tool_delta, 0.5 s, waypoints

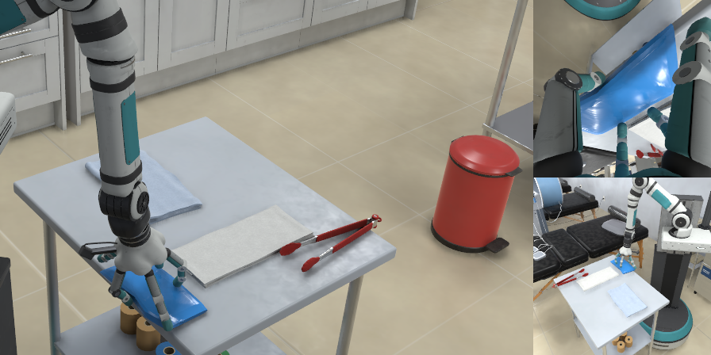R -120 1152 1324, 18 96 22, 73 -28 62, 88, tips 0 -52 147, 112 -36 130, 30 42 147, -30 41 147, -113 -37 129. Camera 1179, 5 55 83, 100 -9 0

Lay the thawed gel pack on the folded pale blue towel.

R501506501516495500499t500501500i502499498m500500500r500500500l500501501
